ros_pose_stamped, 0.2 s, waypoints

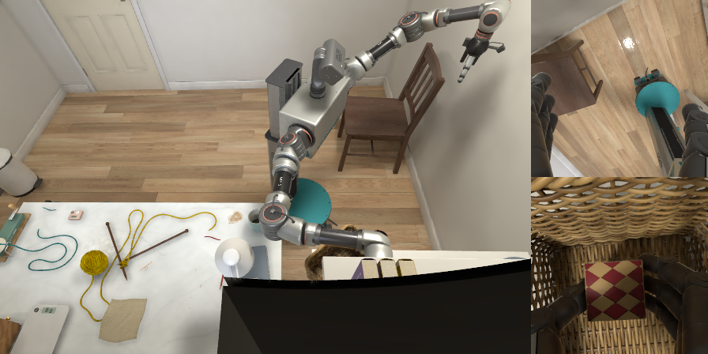R 628 -633 269, 40 -15 -90, -36 -93 0, 42, tips 0 -33 145, 23 27 146, 0 27 146, -23 27 146. L 554 424 481, 0 0 -100, 0 -100 0, 126, tips 0 76 145, 23 -74 147, 0 -74 147, -23 -74 147. Base. Camera 470 -1005 1335, -35 47 -81, 85 53 -6
right_pose: {position: {x: 0.6281, y: -0.6326, z: 0.2687}, orientation: {x: 0.960, y: -0.177, z: 0.214, w: 0.040}}
right_gripper: {position: 0.0420}
right_thumb: {thumb_x: 0.0000, thumb_y: -0.0331, thumb_z: 0.1454}
right_index: {index_x: 0.0230, index_y: 0.0266, index_z: 0.1464}
right_middle: {middle_x: 0.0000, middle_y: 0.0266, middle_z: 0.1463}
right_ring: {ring_x: -0.0230, ring_y: 0.0266, ring_z: 0.1463}
left_pose: {position: {x: 0.5541, y: 0.4245, z: 0.4807}, orientation: {x: 1.000, y: 0.000, z: 0.000, w: 0.000}}
left_gripper: {position: 0.1261}
left_thumb: {thumb_x: 0.0000, thumb_y: 0.0757, thumb_z: 0.1449}
left_index: {index_x: 0.0230, index_y: -0.0741, index_z: 0.1465}
left_middle: {middle_x: 0.0000, middle_y: -0.0741, middle_z: 0.1465}
left_ring: {ring_x: -0.0230, ring_y: -0.0741, ring_z: 0.1465}
base: {forward: 0.0000, left: 0.0000, turn_left: 0.000}

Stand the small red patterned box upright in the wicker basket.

right_pose: {position: {x: 0.6290, y: -0.6331, z: 0.2477}, orientation: {x: 0.960, y: -0.177, z: 0.214, w: 0.040}}
right_gripper: {position: 0.0273}
right_thumb: {thumb_x: 0.0000, thumb_y: -0.0164, thumb_z: 0.1410}
right_index: {index_x: 0.0230, index_y: 0.0176, index_z: 0.1440}
right_middle: {middle_x: 0.0000, middle_y: 0.0176, middle_z: 0.1439}
right_ring: {ring_x: -0.0230, ring_y: 0.0176, ring_z: 0.1439}
left_pose: {position: {x: 0.5543, y: 0.4243, z: 0.4806}, orientation: {x: 1.000, y: 0.000, z: 0.000, w: 0.000}}
base: {forward: -0.0001, left: 0.0000, turn_left: 0.000}
